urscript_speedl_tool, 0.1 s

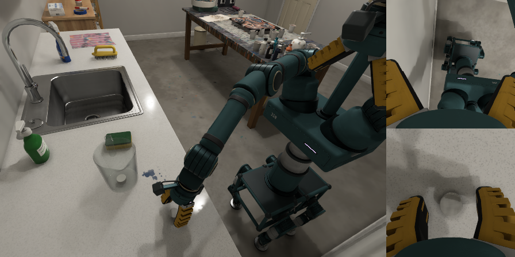R -21 577 274, -34 92 -22, -54 0 84, 56. L 266 160 300, 0 100 0, -41 0 91, 87. Camera 609, 4 67 74, 100 -6 0

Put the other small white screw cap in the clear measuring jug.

speedl(in_tool([-0.004, 0.000, 0.034, 0.00, 0.00, 0.00]), a=5) # right
rq_move(95) # right
speedl(in_tool([0.000, 0.000, 0.000, 0.00, 0.00, 0.00]), a=5) # left
rq_move(1) # left
